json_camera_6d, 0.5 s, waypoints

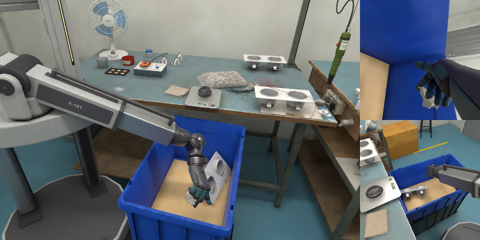R 51 312 955, -42 91 2, 59 29 -76, 0, tips 52 86 91, 16 58 121, 6 36 87, -9 31 78, -19 32 71. Camera 1387, 1 -84 -54
{"arm": {"position": [0.051, 0.312, 0.955], "rotation": [0.694, 0.305, 0.652, 0.585, 0.289, -0.758], "gripper": 0.000, "thumb": [0.052, 0.086, 0.091], "index": [0.016, 0.058, 0.121], "middle": [0.006, 0.036, 0.087], "ring": [-0.009, 0.031, 0.078], "little": [-0.019, 0.032, 0.071]}}

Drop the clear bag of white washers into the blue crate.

{"arm": {"position": [0.053, 0.309, 0.919], "rotation": [0.429, 0.372, 0.824, 0.825, 0.212, -0.525], "gripper": 0.000, "thumb": [0.023, 0.047, 0.081], "index": [0.018, 0.051, 0.120], "middle": [0.006, 0.036, 0.087], "ring": [-0.009, 0.031, 0.078], "little": [-0.019, 0.032, 0.071]}}
